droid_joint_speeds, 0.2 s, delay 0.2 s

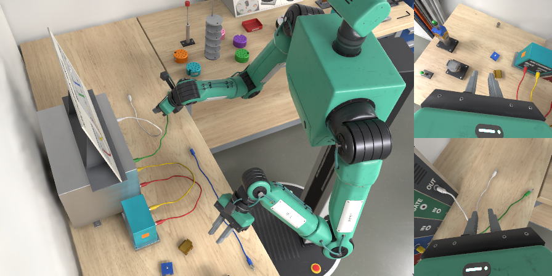R joints 16 16 -25 115 -16 -104 60, 573 -256 135, 49 -41 -77, -66 -75 -1, 25. L joints -3 14 -8 140 -11 -104 36, 452 310 176, 55 31 -78, 49 -87 0, 25. Torso joints 779. Base. Camera 611 824 1327, -13 -60 -79, -99 17 4

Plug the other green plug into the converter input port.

[-0.10, 0.02, 0.25, -0.09, -0.17, -0.15, 0.34, 0.78, -0.01, 0.00, 0.00, 0.00, 0.00, 0.01, 0.00, 0.77, 0.001, 0.000, 0.000, 0.00]
